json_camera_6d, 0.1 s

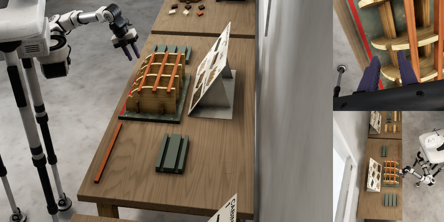R -149 -250 1981, 39 78 48, 90 -23 -36, 30. Base. Camera 1125, -3 -81 -58
{"arm": {"position": [-0.149, -0.250, 1.981], "rotation": [0.165, -0.579, 0.799, 0.904, -0.234, -0.356], "gripper": 0.030}, "base": [0.000, 0.000, 0.000]}

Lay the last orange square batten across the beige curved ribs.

{"arm": {"position": [-0.150, -0.250, 1.981], "rotation": [0.165, -0.579, 0.798, 0.904, -0.235, -0.357], "gripper": 0.030}, "base": [-0.051, -0.017, -0.002]}
